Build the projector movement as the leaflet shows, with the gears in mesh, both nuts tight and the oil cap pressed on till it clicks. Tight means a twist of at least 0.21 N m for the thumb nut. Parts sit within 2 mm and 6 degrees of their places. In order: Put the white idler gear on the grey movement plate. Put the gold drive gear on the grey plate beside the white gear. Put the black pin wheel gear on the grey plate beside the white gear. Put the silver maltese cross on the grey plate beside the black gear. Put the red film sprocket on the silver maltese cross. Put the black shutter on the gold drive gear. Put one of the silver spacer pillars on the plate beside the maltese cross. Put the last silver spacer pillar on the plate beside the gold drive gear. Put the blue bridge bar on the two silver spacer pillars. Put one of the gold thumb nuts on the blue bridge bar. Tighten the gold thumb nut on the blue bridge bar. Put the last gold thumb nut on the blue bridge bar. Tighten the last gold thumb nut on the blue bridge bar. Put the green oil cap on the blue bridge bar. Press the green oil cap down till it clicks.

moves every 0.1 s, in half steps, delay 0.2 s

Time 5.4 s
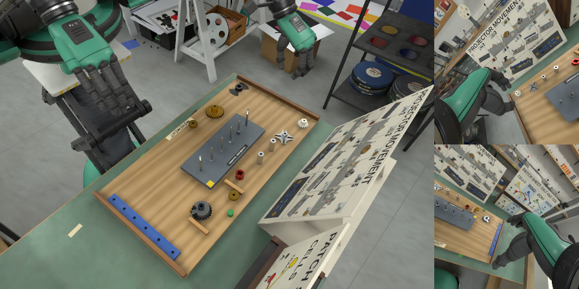C552 R450599362500600499571500429096t515488623i521606624m504606625r487607622l472604602e369589336 L552630412501600499429501571031t515477624i524432626m506431625r490460566l478461559e509611506

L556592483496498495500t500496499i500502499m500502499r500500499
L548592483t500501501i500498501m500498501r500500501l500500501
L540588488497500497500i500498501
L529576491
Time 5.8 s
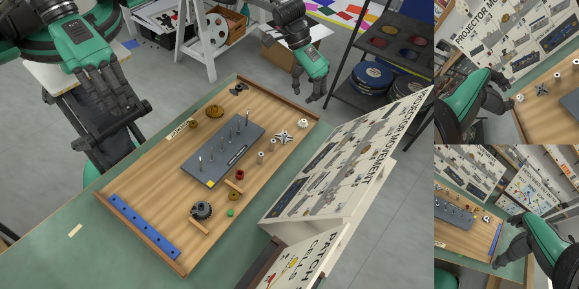C552 R450599362500600499571500429096t515488623i521606624m504606625r487607622l472604602e369589336 L564649408502600497429503570025t515473624i524434625m506433625r490460566l479461559e509617502

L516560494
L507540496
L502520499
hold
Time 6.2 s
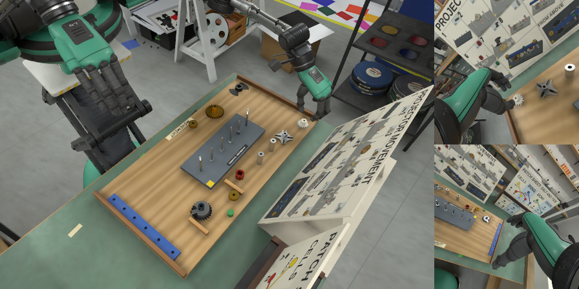C552 R450599362500600499571500429096t515488623i521606624m504606625r487607622l472604602e369589336 L570664407503600497429504570028t515475625i524431626m506431626r490460566l479461560e508622498

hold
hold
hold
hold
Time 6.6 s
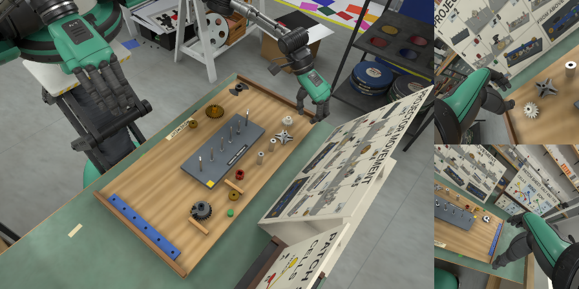C552 R450599362500600499571500429096t515488623i521606624m504606625r487607622l472604602e369589336 L570665407503600497429505570029t515475625i524431626m506431626r490460566l479461560e507623498

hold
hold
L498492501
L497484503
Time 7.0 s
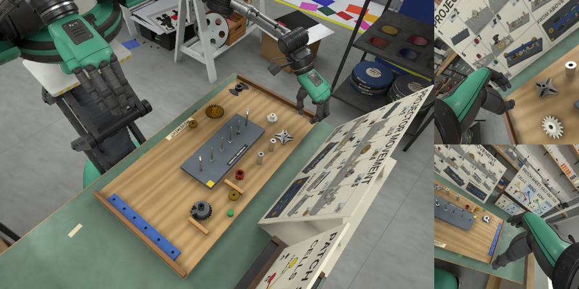C552 R450599362500600499571500429096t515488623i521606624m504606625r487607622l472604602e369589336 L570665407503600497429505570029t515475625i524431626m506431626r490460566l479461560e507623498

L487480503
L472484507
L450490515
L437496521
